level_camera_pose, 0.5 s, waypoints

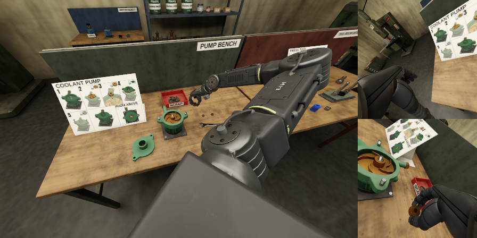R 97 475 557, 2 100 0, -81 1 58, 19, tips 12 23 104, 21 54 105, 6 55 105, -9 36 47, -18 35 43. L -476 293 121, 0 100 0, 83 0 -57, 81, tips 13 10 103, 18 -89 104, 3 -90 105, -11 -90 102, -24 -88 86. Base. Head -56 48. Camera 598, 0 74 67, 100 0 0
R524619389502600500419501558019t500500500i500500500m500500500r500500500l500500500 L381573280500600500583500443081t500500500i500500500m500500500r500500500l500500500 B500500500 E500500

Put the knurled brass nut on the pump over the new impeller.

R506609376500600500401500490005t502515496i498492497m500494498l501499501 E501500
